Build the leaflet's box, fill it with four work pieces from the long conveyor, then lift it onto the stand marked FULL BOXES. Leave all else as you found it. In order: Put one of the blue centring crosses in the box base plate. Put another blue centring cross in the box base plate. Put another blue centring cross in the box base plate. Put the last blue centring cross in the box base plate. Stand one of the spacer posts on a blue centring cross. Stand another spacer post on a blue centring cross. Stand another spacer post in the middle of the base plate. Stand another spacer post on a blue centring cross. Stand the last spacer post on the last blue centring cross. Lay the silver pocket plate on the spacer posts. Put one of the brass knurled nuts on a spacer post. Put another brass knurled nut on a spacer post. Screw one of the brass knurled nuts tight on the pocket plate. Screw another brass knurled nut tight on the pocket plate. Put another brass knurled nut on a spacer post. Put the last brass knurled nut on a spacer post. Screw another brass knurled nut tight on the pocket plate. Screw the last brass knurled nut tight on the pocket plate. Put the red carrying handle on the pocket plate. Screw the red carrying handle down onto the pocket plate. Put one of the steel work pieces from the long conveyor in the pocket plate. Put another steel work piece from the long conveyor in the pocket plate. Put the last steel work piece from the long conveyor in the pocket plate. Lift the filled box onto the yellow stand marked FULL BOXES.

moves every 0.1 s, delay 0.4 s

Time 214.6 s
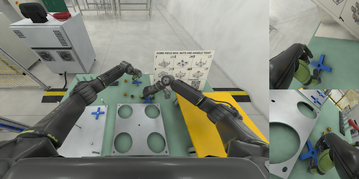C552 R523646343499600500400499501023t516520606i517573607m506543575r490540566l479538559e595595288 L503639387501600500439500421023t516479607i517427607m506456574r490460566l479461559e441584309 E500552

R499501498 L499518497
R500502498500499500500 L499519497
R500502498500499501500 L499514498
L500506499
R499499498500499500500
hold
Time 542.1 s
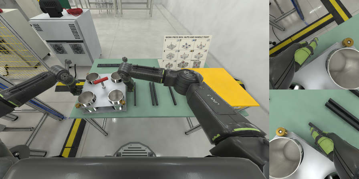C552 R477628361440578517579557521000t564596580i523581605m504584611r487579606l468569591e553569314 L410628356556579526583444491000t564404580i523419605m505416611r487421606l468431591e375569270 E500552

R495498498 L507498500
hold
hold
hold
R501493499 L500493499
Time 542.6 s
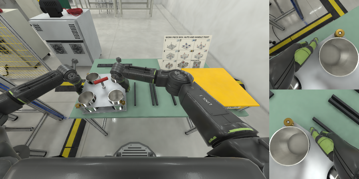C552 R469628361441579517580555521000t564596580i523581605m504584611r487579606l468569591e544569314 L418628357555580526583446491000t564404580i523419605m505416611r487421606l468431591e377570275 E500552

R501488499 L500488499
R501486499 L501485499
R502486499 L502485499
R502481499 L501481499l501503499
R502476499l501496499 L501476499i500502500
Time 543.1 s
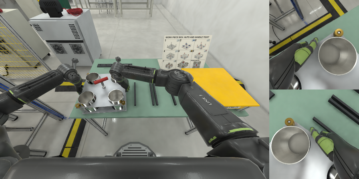C552 R469627361441579517580555521000t564596580i523581605m504584611r487579606l468569591e544569314 L419626357555580526583445491000t564404580i523419605m505416611r487421606l468431591e378570275 E500552

R503477498i500497499 L501476499i500504499l502506498
R503482496i500494498l502494498 Li500506498l502507498
Rl502493498 Li500507497l502508498
Ri501493497 Li500508497l502509497
Ri501492496l502492497
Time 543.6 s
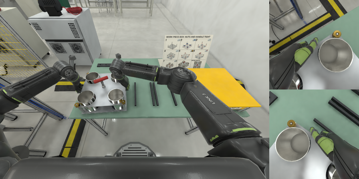C552 R469622360439577518579557522000t564596580i523585607m504584611r487579606l467573593e547567312 L420621356557578527582443491000t564404580i523415607m505416611r487421606l467426593e378568271 E500552

Ri501492496l502492497 Li500509496l502509496
R502489498i500492496l502491497 L501488498i500509496l502510496
R503478497i500492496l501491496e488484502 L502478498i500509495l502510495
R504465497i500492496 L504465498i500509495l502510495
R511457499i500492496l501491495 L511456500i500509495l502510494
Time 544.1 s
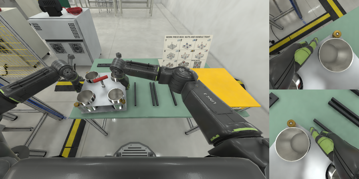C552 R469621359439577518579558522000t564596580i523583606m504584611r487579606l468572593e548566313 L420620356557577527582443490000t564404580i523416606m505416611r487421606l468427593e377567271 E500552

R520457500i500492496l502491495 L519457501i500509496l502510493
R531463503i500492496 L532463503l502510494
R540470505 L541470505l502510494
R546476506e526486501 L546475506e526495536
R547477506e528486498 L547477506e528493536
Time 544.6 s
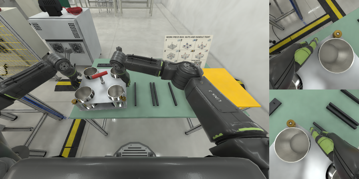C552 R473609360439577518579557522000t564596580i523581605m504584611r487579606l468569592e553560314 L423609356557578527582443490000t564404580i523420604m505416611r487421606l468430591e378565274 E500552

R546478505e528487496 L547477505
R545478504 L546478504l501508496
R546480503 L546479503i500506498
R547481503 L547480503l501507496
R548482503i500493497 L548482503
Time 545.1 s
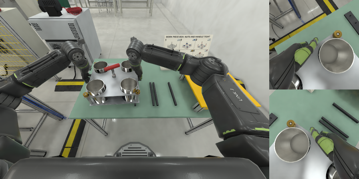C552 R493601363439577518579558522000t564596580i523580605m504584611r487579606l468568591e567556313 L443601359557578527582443490000t564404580i523420604m505416611r487421606l469432590e385564285 E500552

R548483503 L548482503
R547483503 L548483503l501507496e544487526
R547483503 L548483502
R547483503e519490489 L548483502
R546484502e517489490 L547483501i500505498
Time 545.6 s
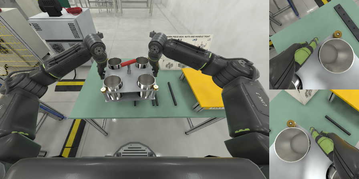C552 R517596366439577518579558522000t564596580i523580605m504584611r487579606l468568591e586554307 L467596363557578527582443490000t564404580i523420605m505416611r487421606l468432591e401563300 E500552

R546483503l501494497 L546483502l501507496
R546483503 L546483501
R545482503 L546482502
R544482503 L545483501l502507496
R539483502 L540484500
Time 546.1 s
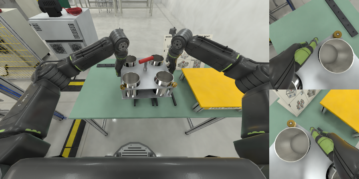C552 R544593370439577518579558522000t564596580i523580605m504584611r487579606l468568591e603553297 L494592366557578527582444490000t564404580i523420605m505416611r487421606l468432591e425560311 E500552

R531484501 L532485499l502507496e543478500
R516485499 L517487498i501505497e529479499
R503486498499500496500
hold
L495489496l501507496
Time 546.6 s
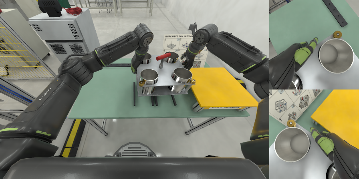C552 R564590372438577518579558522000t564596580i523581605m504584611r487579606l468568591e609552290 L514590369557578527582444490000t564404580i523420605m505416611r487421606l468432591e443556313 E500552

hold
Li500506497
R500489497
L499490495l501507496
R498488497499500497500l501494496 Li499506497
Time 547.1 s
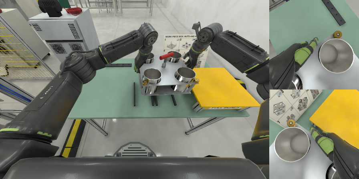C552 R567590372439577518579557522000t564596580i523581605m504584611r487579606l468569591e610552289 L517589369557577527582443490000t564404580i524419605m505416611r487421606l469431591e447553313 E500552

hold
R497488498 Ll501507496
hold
hold
hold
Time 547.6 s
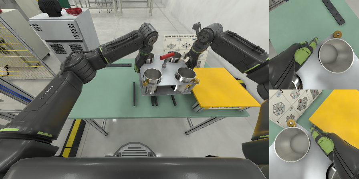C552 R567590372439577518579558522000t564596580i523581605m504584611r487579606l468569591e610552289 L517589369557578527582443490000t564404580i523419605m505416611r487421606l468431591e447553314 E500552

hold
R497488497
R496488497 L496489496i501506497 B500499500
R495488498 L495489496 B500498500
R495488498 L495490496 B500497500
R494488498 L494490495 B500496499
R493488497 L493490495 B500496499
R492488497 L492489496i500507496 B500495499
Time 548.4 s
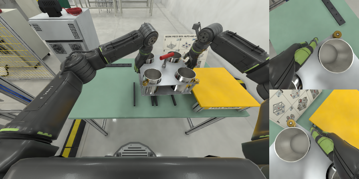C552 R567590372439577518579558522000t564596580i523581605m504584611r487579606l468569591e610552289 L517589369557577527582443490000t564404580i523419605m505416611r487421606l468431591e447553314 E500552

R491488498 L491490496 B500494499
R490488498 L490490496 B500493499
R490488498 L489490496499499503500 B500493499
R488488498 L488490496 B500492499
R487488498 L487490496 B500491499
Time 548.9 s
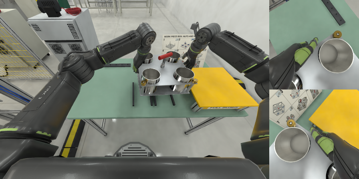C552 R565590372439577518579558522000t564596580i523581605m504584611r487579606l468569591e609552290 L515589369557577527582443490000t564404580i523419605m505416611r487421606l468431591e445553314 E500552

R487488498 L487490496l502508496 B500491499
R487489498499499497500 L487490496498499503500i500507497 B499490499
R485488498 L485490496 B499489498
R484488498 L484490496 B500489498
R484488498 L484489496 B500488498
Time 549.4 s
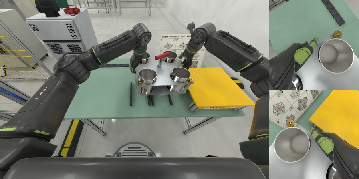C552 R560590373439577518579558522000t564596580i523580605m504584611r487579606l468569591e607552292 L510589369557577528582443490000t564404580i523420605m505416611r487421606l468431591e440554314 E500552

R483488499i500493498l502493497 L483490497 B500487499
R483488498 L483490497i500506497l501507496 B500487499
R483488498 L483490496498499503500 B500487498
R481488498l501493496 L482490496 B500486498
R481488498499499497500 L481489496 B500485498
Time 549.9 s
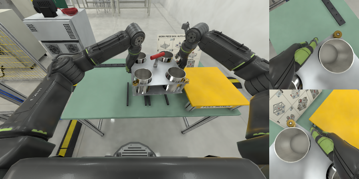C552 R553590373438577517578558523000t564596580i523580605m504584611r487579606l468569591e604553295 L503589369557577528582443491000t564404580i523420605m505416611r487421606l469432591e435555313 E500552

R480489498 L481489496 B499485498
R480489498e481488513 L481490496e495490500 B499485498
R480488497 L480490496498499503500l501507496e494491499 B500484498
R479487498500499496500i500494497 L479489496 B500484498
R479488499 L480490497 B500484497
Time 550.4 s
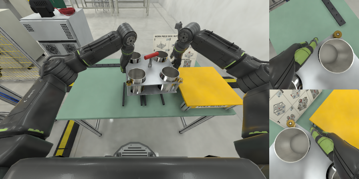C552 R545590374438577517578558523000t564596580i523580605m504584611r487579606l468569591e600553298 L495589369556578529582443492000t564404580i523420605m505416611r487421606l468432591e428556312 E500552

R479489498 L479491497498499503500 B500483497
R479489498 L479490496 B500483498
R479488498499500497500 L479489496 B499483498
R478488498 L478489496 B499483498
R478488497i500493496 L478489496498499503500 B500483498
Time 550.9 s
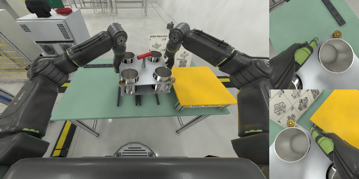C552 R534590374438577516578557525000t564596580i523581605m504584611r487579606l468569591e595551303 L484589370556578529582443492000t564404580i523419605m505416611r487421606l468431591e419557309 E500552

R478488497499499497500 L479490496 B500482498
R479489498 L479491497 B499482497
R479489498i500494497 L480490496498499503500 B499482497
R480488497 L480489495i500507498 B500483497
R479488497 L479489496e495493498 B500483498
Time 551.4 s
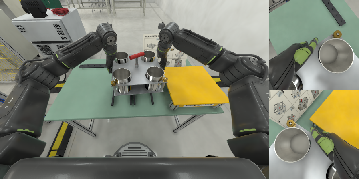C552 R524590375438577516578558525000t564596580i523580605m504584611r487579606l468569591e588551306 L475589369556578529582443493000t564404580i523419605m505416611r487421606l468431591e412557307 E500552

R479488498 L479490496e495492498 B500483498
R479489498500499497500 L480490496498499503500i500506497e494492497 B500483498
R480488497l501493496e474491507 L481490496 B500483498
R481488497e471489508 L482489496 B499483498
R481487497e471489507 L482488496 B499483498
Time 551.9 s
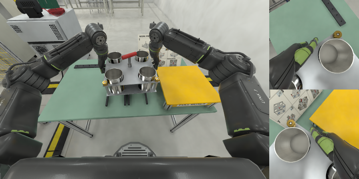C552 R513590375438577515578558525000t564596580i523580605m504584611r487579606l468569591e579551310 L463589369555578530582444494000t564404580i523420605m505416611r487421606l468431591e404558302 E500552

R482489496 L482490495498499503500 B500484497
R482489497499500497500 L482490496 B500484497
R483489498 L483490497 B500484498
R483489497 L484490497 B500485498
R484488496500500497500 L485489496 B500485498
